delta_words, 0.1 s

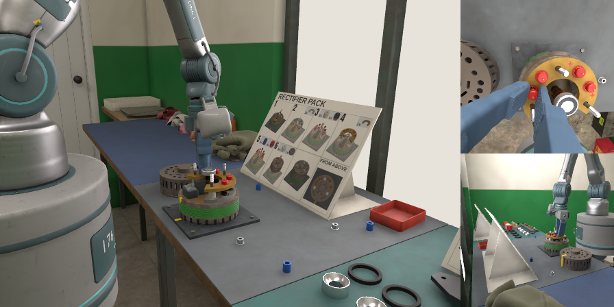R -64 290 881, 3 99 -11, 23 -11 -97, 14. Camera 399, 0 27 96, 100 0 0

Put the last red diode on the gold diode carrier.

R down 3 close 4
